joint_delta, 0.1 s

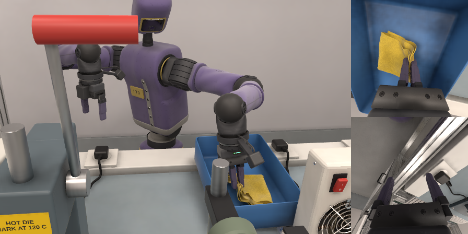R joints 110 7 -78 88 -80 104 -96, 355 47 110, 0 0 -100, 0 100 0, 68. L joints 131 88 -113 80 -102 96 36, 311 500 47, -1 20 -98, 73 -67 -15, 4. Torso joints 210. Camera 870 755 468, -72 -57 -40, -62 78 2

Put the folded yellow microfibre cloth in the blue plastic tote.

L485512499493549448492502
